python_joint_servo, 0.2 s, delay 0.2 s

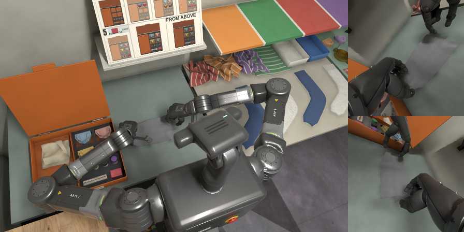R joints 93 44 -104 121 -120 43 -145, 411 -53 857, 1 3 -100, 58 81 3, 14, tips 15 27 124, 15 68 125, 6 44 74, -9 40 66, -21 39 59. L joints 61 57 -70 132 42 -70 51, 404 153 851, 0 0 -100, -92 40 -1, 56, tips 15 -11 125, 21 -83 125, 4 -82 125, -13 -83 122, -28 -84 109. Torso joints 250. Base. Camera -114 215 1901, 46 -23 -86, -34 -94 7
right.servo_j([1.625, 0.768, -1.819, 2.120, -2.102, 0.758, -2.523])
right.gripper.move(0.014)
right.move_thumb(0.015, 0.027, 0.124)
right.move_index(0.015, 0.068, 0.125)
right.move_middle(0.006, 0.044, 0.074)
right.move_ring(-0.009, 0.040, 0.066)
right.move_little(-0.021, 0.039, 0.059)
left.servo_j([1.057, 0.997, -1.220, 2.310, 0.741, -1.226, 0.893])
left.gripper.move(0.056)
left.move_thumb(0.015, -0.011, 0.125)
left.move_index(0.021, -0.083, 0.125)
left.move_middle(0.004, -0.082, 0.125)
left.move_ring(-0.013, -0.083, 0.122)
left.move_little(-0.028, -0.084, 0.109)
torso.move(0.250)
base.move(0.000, 0.000, 0.000)

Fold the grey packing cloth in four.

right.servo_j([1.617, 0.746, -1.818, 2.108, -2.116, 0.758, -2.522])
right.move_thumb(0.015, 0.026, 0.124)
right.move_index(0.014, 0.068, 0.125)
right.move_middle(0.006, 0.043, 0.074)
right.move_ring(-0.010, 0.040, 0.066)
left.servo_j([1.049, 0.987, -1.216, 2.326, 0.708, -1.275, 0.959])
left.move_index(0.021, -0.082, 0.125)
